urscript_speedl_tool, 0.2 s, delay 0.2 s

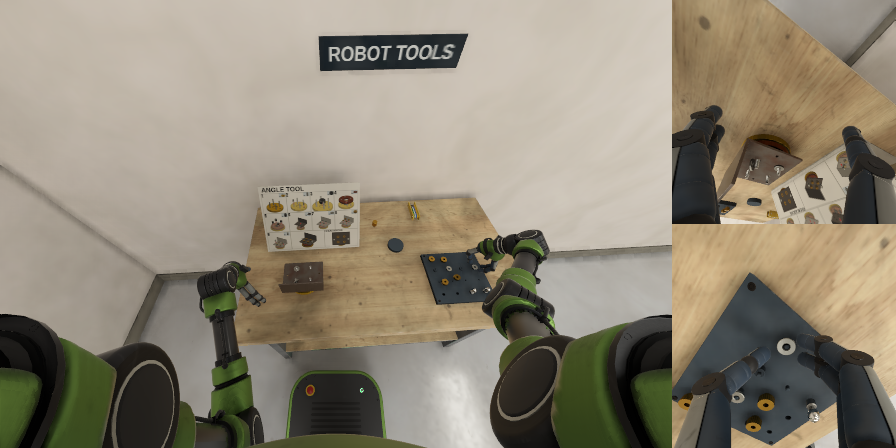R 587 840 448, 0 100 0, 76 0 -65, 29, tips 0 -24 146, 12 22 147, -12 22 147. L -306 791 338, 22 97 13, -50 0 86, 126, tips 0 75 145, 12 -74 147, -12 -74 147. Base. Head 0 52. Camera 888, 0 79 62, 100 0 0

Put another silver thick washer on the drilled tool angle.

speedl(in_tool([-0.003, 0.001, 0.011, 0.00, 0.00, 0.00]), a=5) # right
rq_move(196) # right
set_thumb([0.000, 0.000, 0.000]) # right
set_index([0.000, 0.000, 0.000]) # right
set_middle([0.000, 0.000, 0.000]) # right
speedl(in_tool([0.000, 0.000, 0.000, 0.00, 0.00, 0.00]), a=5) # left
rq_move(0) # left
set_thumb([0.000, 0.000, 0.000]) # left
set_index([0.000, 0.000, 0.000]) # left
set_middle([0.000, 0.000, 0.000]) # left
set_base([0.000, 0.000, 0.00])
set_head([0.00, 0.00])
